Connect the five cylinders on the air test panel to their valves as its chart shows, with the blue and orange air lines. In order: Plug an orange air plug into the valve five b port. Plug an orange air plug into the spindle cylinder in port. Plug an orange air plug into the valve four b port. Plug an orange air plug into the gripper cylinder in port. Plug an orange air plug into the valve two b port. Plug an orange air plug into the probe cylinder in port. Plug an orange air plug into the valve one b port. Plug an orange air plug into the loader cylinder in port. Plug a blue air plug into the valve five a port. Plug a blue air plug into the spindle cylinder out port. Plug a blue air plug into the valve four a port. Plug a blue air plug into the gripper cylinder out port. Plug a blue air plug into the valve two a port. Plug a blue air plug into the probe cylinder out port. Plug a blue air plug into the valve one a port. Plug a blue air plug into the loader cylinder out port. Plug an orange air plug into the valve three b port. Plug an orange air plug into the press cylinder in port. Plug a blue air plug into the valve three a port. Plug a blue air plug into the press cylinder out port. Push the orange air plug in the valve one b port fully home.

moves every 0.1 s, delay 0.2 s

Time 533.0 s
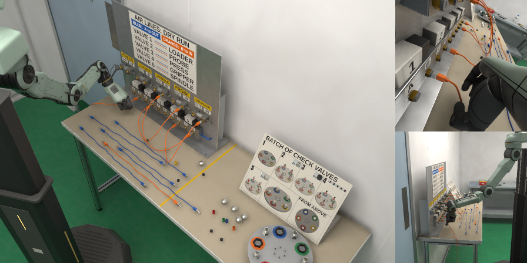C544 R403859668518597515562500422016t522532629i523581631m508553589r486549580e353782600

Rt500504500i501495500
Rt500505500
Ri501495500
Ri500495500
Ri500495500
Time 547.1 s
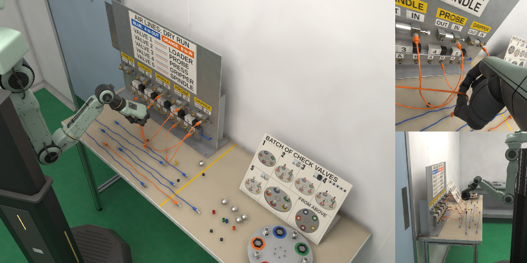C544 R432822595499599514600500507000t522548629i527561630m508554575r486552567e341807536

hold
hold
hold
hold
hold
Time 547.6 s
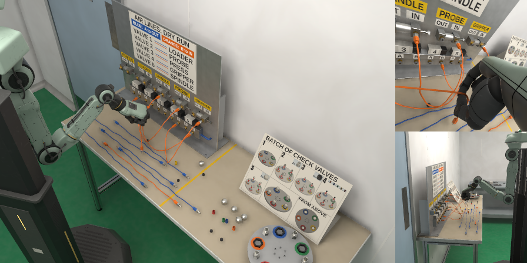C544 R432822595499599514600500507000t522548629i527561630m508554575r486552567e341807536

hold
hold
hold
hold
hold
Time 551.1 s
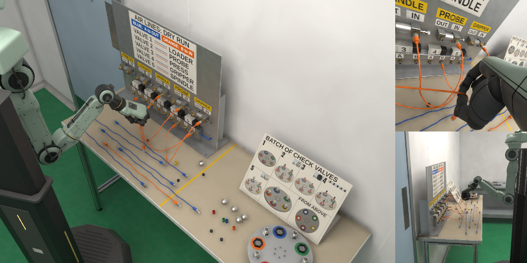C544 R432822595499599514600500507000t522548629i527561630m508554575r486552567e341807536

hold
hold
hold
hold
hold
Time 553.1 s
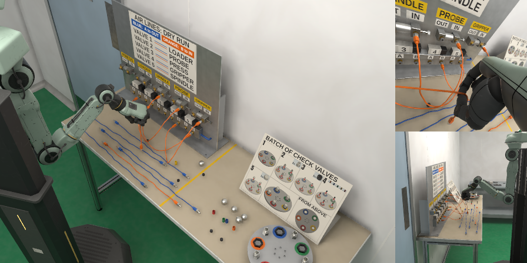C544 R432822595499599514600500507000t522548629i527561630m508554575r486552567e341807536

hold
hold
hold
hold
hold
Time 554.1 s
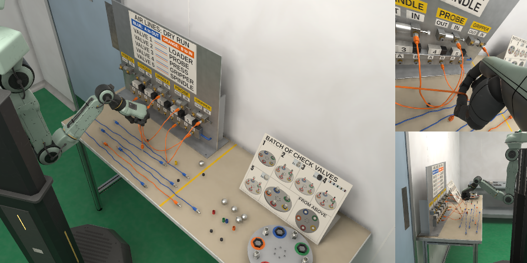C544 R432822595499599514600500507000t522548629i527561630m508554575r486552567e341807536

hold
hold
hold
hold
hold
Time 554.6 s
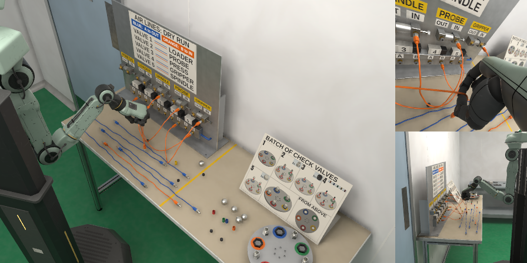C544 R432822595499599514600500507000t522548629i527561630m508554575r486552567e341807536

hold
hold
hold
hold
hold
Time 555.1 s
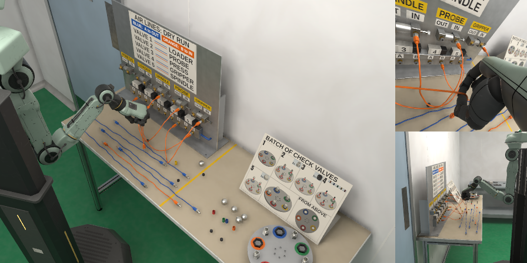C544 R432822595499599514600500507000t522548629i527561630m508554575r486552567e341807536

hold
hold
hold
hold
hold
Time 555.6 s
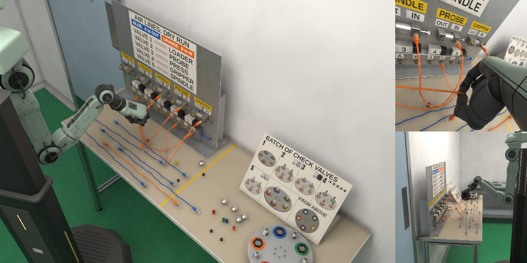C544 R432822595499599514600500507000t522548629i527561630m508554575r486552567e341807536

R501503495499499500500
R503508491499497500500
R504513487498497500500
R505516484498496500500
R502522483497495500500
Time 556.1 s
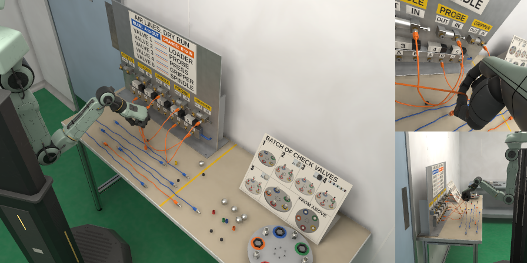C544 R433826592499599512600500510000t522548629i527561630m508554575r486552567e340807534

R498527485497494500500
R491528494497494500500
R484527504496494500500
R480524512496494500500
R478522517497494500500
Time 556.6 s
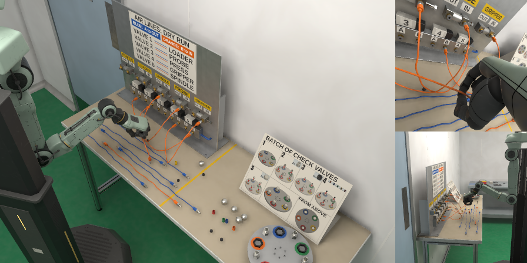C544 R430840587497600505598502521000t522548629i527561630m508554575r486552567e333807530

R477520519497493500500
R477519520496493500500
R478518520496494500500
R478518519497494501500
R477518520497494501500
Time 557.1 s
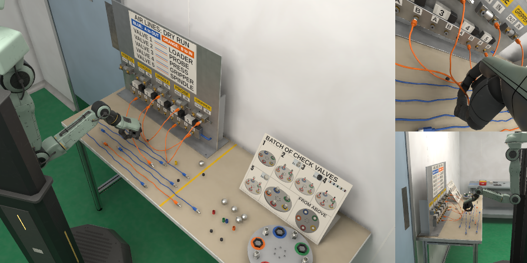C544 R417851597498600496595503532000t522548629i527561630m508554575r486552567e331806526

R477518520497494501500
R480515517498494501500
R485512514498495500500
R488509511498497500500
R491507508499498501500
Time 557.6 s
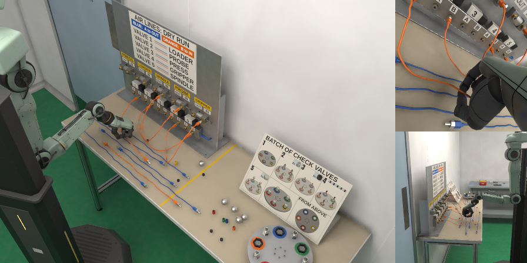C544 R406860606498599490591506542000t522548629i527561630m508554575r486552567e333807525

R496504504t501501499i499499497m500499503r500499503
R499501501t501489499i498514501m500498509r500497508
Rt501481501i497523501m500499508r500498507
Rt500479502i497520501r500497509
Rt500487500i498515500m500500507r500499506
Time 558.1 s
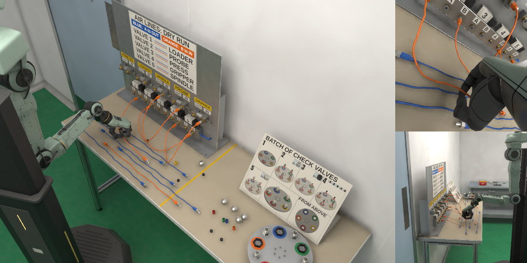C544 R404862609497599489590507544004t523539628i524573631m508552583r486549574e334807525

Rt500493500
hold
hold
hold
hold
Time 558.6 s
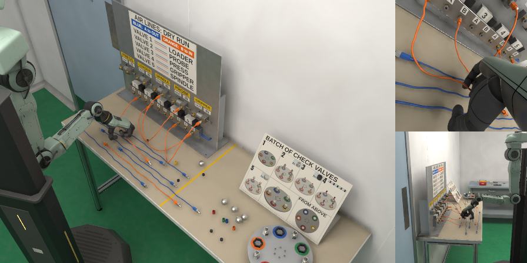C544 R404862608497599489590507544026t522525629i522588631m508552590r486548579e334807525

hold
hold
hold
hold
hold
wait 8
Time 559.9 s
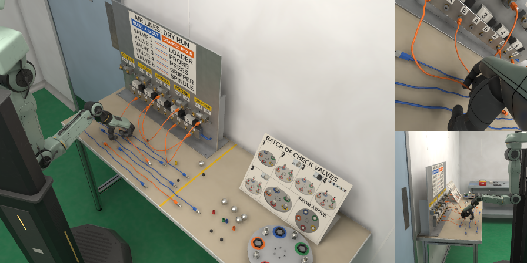C544 R404862608497599489590507544026t522525629i522588631m508552590r486548579e334807525

hold
hold
hold
hold
R501493499500501500500t500502500i500498500
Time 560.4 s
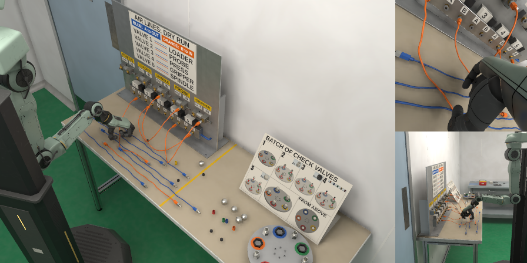C544 R404862608497599489590507544026t522525629i522588631m508552590r486548579e334807525

R502485498500504500500t500501499i500499499
R502481497501508500500t500504499i500496499m500500498r500500499
R502481497502511501500t500503500i500497500m500501500r500500501
R503478497502514501500t500502500i500498500m500500499r501500500
R503475496502517501500t500505499i501495499m500500497r500500497
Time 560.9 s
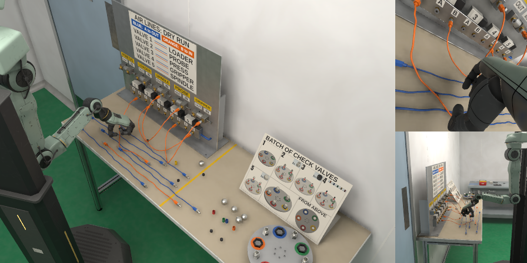C544 R405854607496600492594507534021t523528628i523584630m508552589r486548579e334807526

R503475495503518501500t500501500i500500501m500500501r499500500
R505474494503518500500t500501500i500498500m500500501r499500500
R506474493502518500500t500498501i500502501r500500502
R506475493502517501500m500500501
R508477491502517500500i500502500
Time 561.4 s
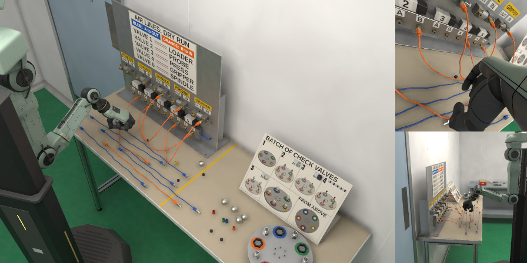C544 R407840605493600499600507501018t523530629i523582630m508553589r486548579e337807530

R510478489502518500500
R512481486502518500500
R514486484502518500500
R517492482502518499500
R518495481502517498500
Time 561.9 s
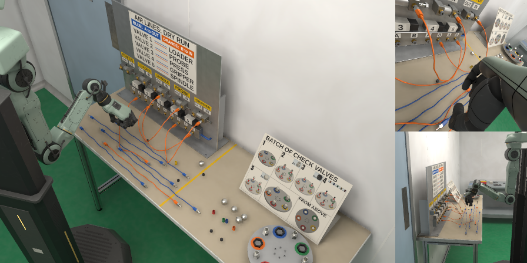C544 R412829598494600507594508468020t523529629i523584630m508553590r486548580e341807536

R518499480502517498500
R518501480502518498500
R517501480501518498500
R517502481501517498500
R517503482502517498500
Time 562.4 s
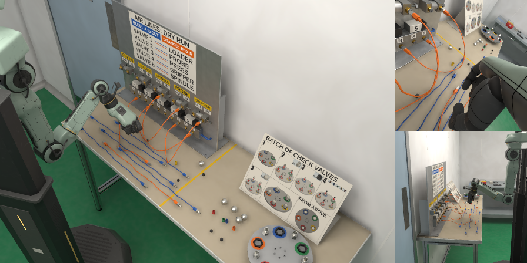C544 R423828587501599513579507439020t523529629i523584630m508553590r486548580e343807538

R516504482502518498500
R515508483501518498500
R513512485500517497500
R510518489501517497500
R506522493501518497500
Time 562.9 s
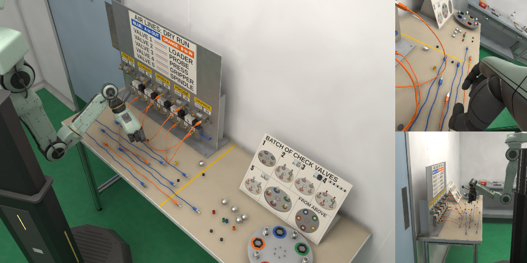C544 R432832578509599514554507416020t523529629i523584630m508553590r486548580e347807540

R503524496500518497500
R502525498500517497500
R501526499501517497500
R500525500501517498500
R499525501500517498500
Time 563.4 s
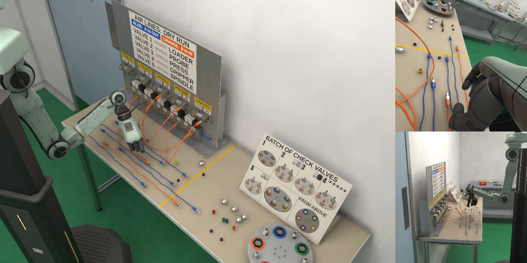C544 R434846576519597511523507403020t523529629i523584630m508553590r486548580e349806542

R499525501500517497500
R500520501500515498500
R499515501500513499500
R500513501501510499500
R500511500501506499500
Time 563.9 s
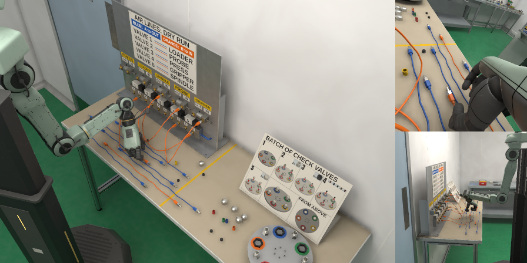C544 R434858576526597504494506400020t523529629i523584630m508553590r486548580e353805547

R499506499500503500500
hold
hold
hold
R509509493494497501500t500501500
R517518487488494502500t500503499i500497499m500500499r500500499
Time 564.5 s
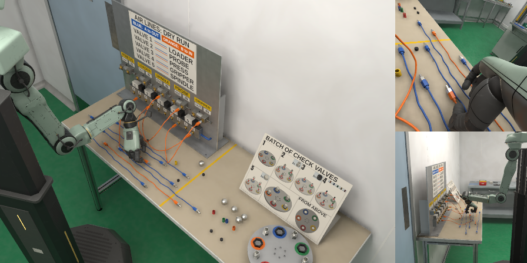C544 R434861576527596503487507401020t523529629i523584630m508553590r486548580e354805548

R512517491491495501500t500502500i500499500m500500499r500500501
R504513498t500501500i500499500r501500500
R500509500t500504499i500497499m500500498r500500498
R499506500500500500500t500499500i500499500m500500501r500500499
R499504500t500500499i500498500m500500501
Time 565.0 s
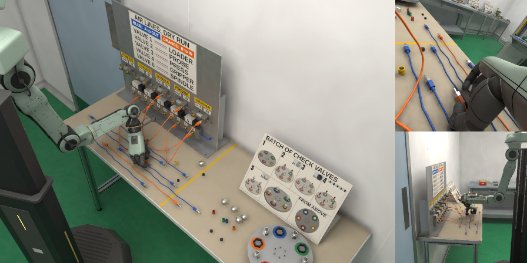C544 R439868572525597493494495400017t523531629i523583630m508553589r487548580e358804550

Rt500498501i500501501r500500502
Rr500500501
hold
hold
Rt499501500i500498500
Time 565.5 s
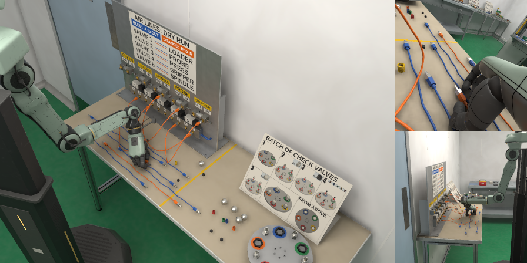C544 R439870572525597494494495400016t523532629i523581630m508553589r487548580e358804550

R501501500t499505500i500495500
hold
Rt500504500i501495500
Ri500495500
Ri501495500
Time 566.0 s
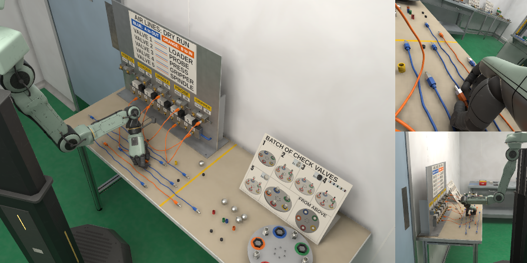C544 R439870572525597494494495400011t522535629i523578630m508553589r487548580e358804551

Rt500502500i501495500
Rt500501499i500497499
Rt500503498i500496498m500500498r500500498
Rt500503499i500496498m500500497r500500497
hold
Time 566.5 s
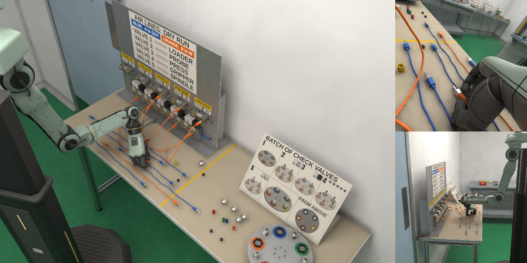C544 R439870572525597493493495400007t522537628i524573631m508553589r487548580e358804551

R500496500m500500498
R499493500t500502500i500497500
R498490502t500503499r500501499
R497487503t500504499i500497499m500500499
R497487503t501504499i501496499r500501498
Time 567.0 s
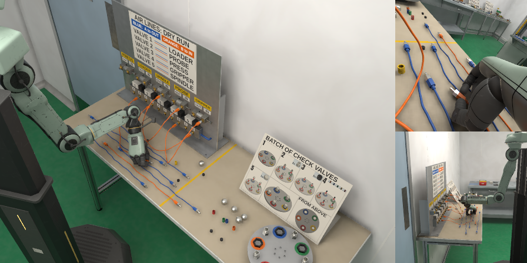C544 R439868572525597494494495400002t522540628i524569630m508552586r487548577e358804550

R498489502t501505499i501495498m500500498r500500498
R499493501t501505498i501495498m500500497r500500497
Rt501507498i501494498m500500496r500500497
Rt501507497i501493497m500500496r500501497
Rt501508497m500500496r500501497
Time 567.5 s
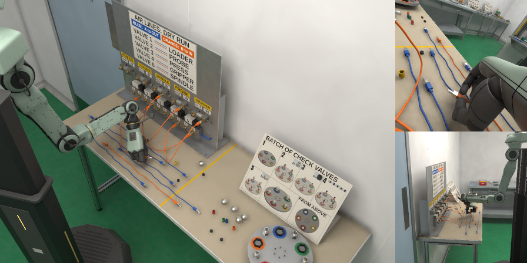C544 R437862573525597494494495400000t522541628i525568630m508553583r487549573e357804550

R500498500t501509496i501491496m500500497r500501497
R500493500500497500500m500501497r500501497
R500487500500493500500
R500482500500490500500
R499477500500488500500
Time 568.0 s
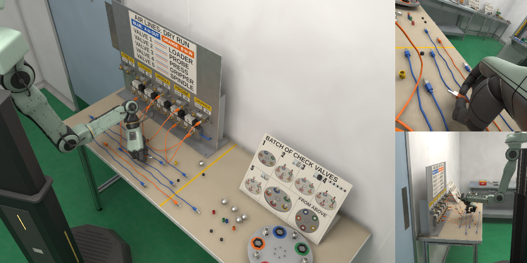C544 R438860573525597494497495400000t522541629i525567631m508553577r487551569e356805549

R500470503501485500500t501510495i502491495m500501499r500501499
R500464504501483500500
R500461506501483500500t501512494i502489494
R500461508501483501500t502514493i503488493
R501462513501482501500i503487492
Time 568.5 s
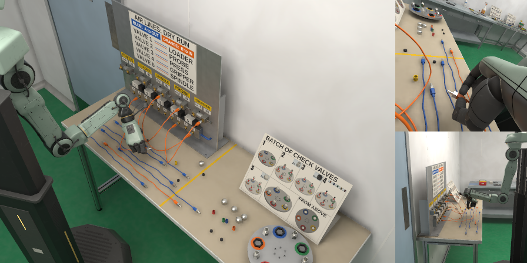C544 R437844575525597503524497403000t522541629i525567631m508554576r487552567e349806544

R501465518500482500500t502516492i502486491m500499500
R500468524500483500500i499485491m500499501r500499501
R500470530501483501500t502517491
R500472534501482501500t503517491
R500475537501482501500t503515492
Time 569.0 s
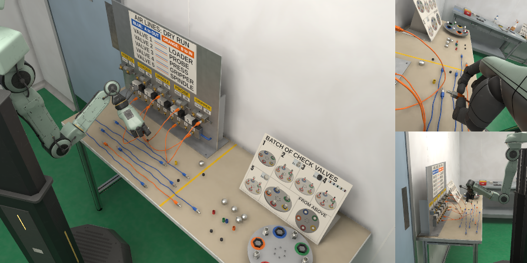C544 R437824585521597512555498416000t521542629i526567631m508554576r487552568e351806546

R500475540501483501500t503514493i503486492m500501499r500501499
R499476542501483501500t503515492i503486491
R497477543501483501500t503511495i502489494m500501498
R495479544501484501500i501489493m500500499
R489484545501487501500t502513493i501487492
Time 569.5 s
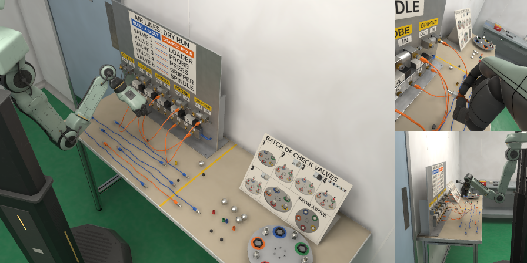C544 R436810607514597519579500439000t522542629i526567632m508554576r487552567e357803557

R483490544500490500500t503515492i503486491
R477498542501490501500t503517491i503484490
R472506539502491503500t503519490i504482489
R469512536502494503500t503519489i503482487
R469514534501497502500i502481487
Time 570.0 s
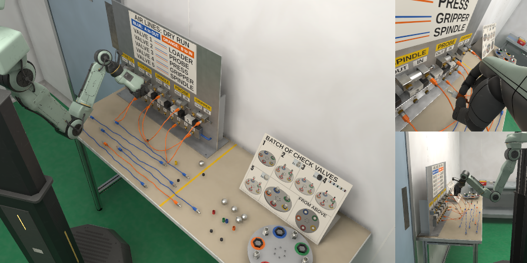C544 R429804629509597521590501457000t522542629i526567631m508554575r487552567e359800567

R473517534501502502500
R480519535501508502500
R496520531501513501500
R511519526501515501500
R516516520501514501500
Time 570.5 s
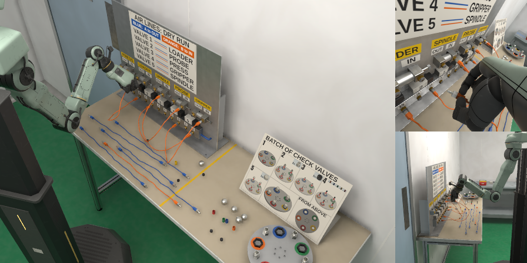C544 R413814651506597522589505454000t522543629i525567632m508554575r487552567e355796578

R515513515501512501500
R511508510500510501500
R506504507500507500500
R503502503
Rt503517491i503483489
